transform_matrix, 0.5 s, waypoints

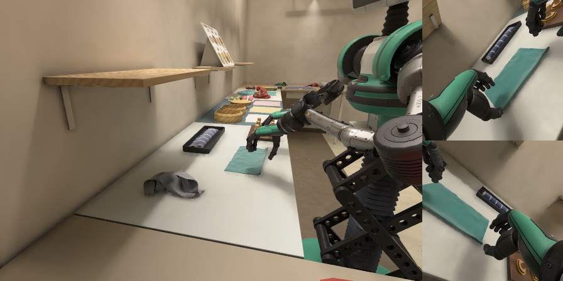R 370 -134 84, 26 -1 -97, 97 -1 26, 40, tips 15 19 124, 21 74 125, 4 74 125, -12 75 122, -27 77 109. L 402 86 80, 18 -7 -98, -86 46 -20, 57, tips 15 -11 124, 21 -83 125, 4 -83 125, -13 -83 122, -27 -85 109. Base. Camera 377 911 406, 25 -91 -33, -97 -26 0
right matrix: 0.011 0.965 0.261 0.370 1.000 -0.010 -0.007 -0.134 -0.004 0.261 -0.965 0.084; gripper: 0.040; thumb: 0.015 0.019 0.124; index: 0.021 0.074 0.125; middle: 0.004 0.074 0.125; ring: -0.012 0.075 0.122; little: -0.027 0.077 0.109
left matrix: -0.467 -0.865 0.183 0.402 -0.884 0.462 -0.073 0.086 -0.022 -0.196 -0.980 0.080; gripper: 0.057; thumb: 0.015 -0.011 0.124; index: 0.021 -0.083 0.125; middle: 0.004 -0.083 0.125; ring: -0.013 -0.083 0.122; little: -0.027 -0.085 0.109
base: 0.000 0.000 0.000

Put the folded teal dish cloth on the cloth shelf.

right matrix: 0.005 0.966 0.257 0.371 1.000 -0.004 -0.005 -0.134 -0.004 0.257 -0.966 0.084; thumb: 0.015 0.019 0.125; ring: -0.013 0.075 0.122; little: -0.028 0.077 0.109
left matrix: -0.561 -0.814 0.151 0.408 -0.828 0.555 -0.083 0.077 -0.016 -0.172 -0.985 0.081; little: -0.028 -0.085 0.109
